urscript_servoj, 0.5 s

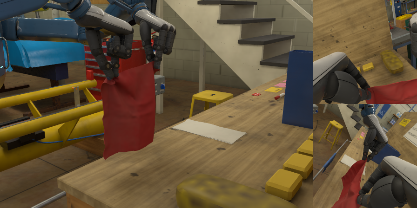R joints 82 84 -64 110 103 -62 -11, 657 -462 1180, 12 8 -99, 80 59 14, 0, tips 21 55 178, 24 73 179, 9 64 89, -14 61 79, -31 60 72. L joints 85 -1 -67 72 65 -64 36, 792 -322 1178, -6 -29 -95, -78 60 -14, 0, tips 18 -58 178, 24 -76 179, 9 -64 89, -15 -61 79, -31 -60 72. Torso joints 380. Camera 681 -1382 1345, 10 96 -28, 99 -11 -1
servoj([1.4261, 1.4741, -1.1181, 1.9163, 1.8051, -1.0859, -0.1993]) # right
rq_move(255) # right
set_thumb([0.021, 0.055, 0.178]) # right
set_index([0.024, 0.073, 0.179]) # right
set_middle([0.009, 0.064, 0.089]) # right
set_ring([-0.014, 0.061, 0.079]) # right
set_little([-0.031, 0.060, 0.072]) # right
servoj([1.4855, -0.0133, -1.1664, 1.2521, 1.1406, -1.1187, 0.6370]) # left
rq_move(255) # left
set_thumb([0.018, -0.058, 0.178]) # left
set_index([0.024, -0.076, 0.179]) # left
set_middle([0.009, -0.064, 0.089]) # left
set_ring([-0.015, -0.061, 0.079]) # left
set_little([-0.031, -0.060, 0.072]) # left
set_torso([0.380])

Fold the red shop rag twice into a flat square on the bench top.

servoj([1.4062, 1.5395, -1.1114, 2.0595, 1.7709, -1.0248, -0.1759]) # right
set_thumb([0.022, 0.069, 0.173]) # right
set_index([0.026, 0.061, 0.175]) # right
set_ring([-0.014, 0.062, 0.079]) # right
servoj([1.4405, 0.0894, -1.1568, 1.4409, 1.1098, -1.1157, 0.6844]) # left
set_thumb([0.023, -0.083, 0.169]) # left
set_index([0.027, -0.054, 0.171]) # left
set_middle([0.009, -0.064, 0.090]) # left
set_little([-0.031, -0.059, 0.073]) # left
